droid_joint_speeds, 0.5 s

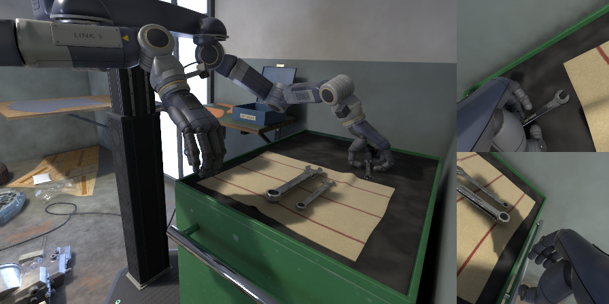R joints 55 89 -90 125 54 -78 73, 437 -165 1041, 0 0 -100, 100 0 0, 42, tips 15 18 124, 21 75 125, 4 75 125, -13 75 122, -28 78 110. L joints 38 62 -68 73 32 -72 43, 648 255 959, 0 0 -100, -97 -25 0, 14, tips 17 -27 106, 17 -68 107, 6 -44 74, -10 -40 66, -21 -39 60. Torso joints 630. Base. Camera 771 -475 1233, -61 71 -34, 75 66 3

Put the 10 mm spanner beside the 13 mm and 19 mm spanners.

[0.00, 0.00, 0.00, 0.00, 0.00, 0.00, 0.00, 0.56, 0.000, 0.000, 0.000, 0.000, 0.000, 0.000, 0.000, 0.000, 0.000, 0.000, 0.000, 0.000, 0.000, 0.000, 0.000, 0.00, -0.01, 0.00, 0.00, -0.01, 0.01, 0.00, 0.93, 0.000, -0.009, -0.002, -0.001, 0.006, 0.001, 0.000, 0.000, 0.000, 0.000, 0.000, 0.000, 0.000, 0.000, 0.000, 0.000, 0.000, 0.000, 0.000]
